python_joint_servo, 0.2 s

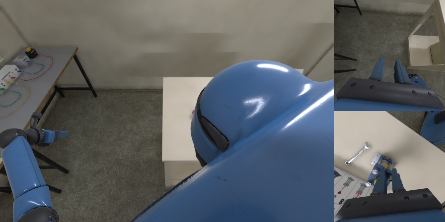R joints 96 35 71 0 -106 -88, 22 -765 171, 0 0 -100, 15 99 0, 18. L joints -10 40 60 26 -77 132, 722 9 208, 31 -48 -82, -84 -54 0, 30. Torso joints 842. Base. Head -48 52. Camera 80 -56 876, 41 -46 -79, -74 -67 0
right.servo_j([1.676, 0.607, 1.236, 0.001, -1.847, -1.528])
right.gripper.move(0.018)
left.servo_j([-0.171, 0.704, 1.051, 0.448, -1.339, 2.306])
left.gripper.move(0.030)
torso.move(0.842)
base.move(0.000, 0.000, 0.000)
head.move(-0.839, 0.908)

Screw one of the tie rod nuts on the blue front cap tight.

right.servo_j([1.664, 0.610, 1.230, 0.001, -1.844, -1.615])
left.servo_j([-0.171, 0.705, 1.049, 0.448, -1.338, 2.306])
head.move(-0.837, 0.908)
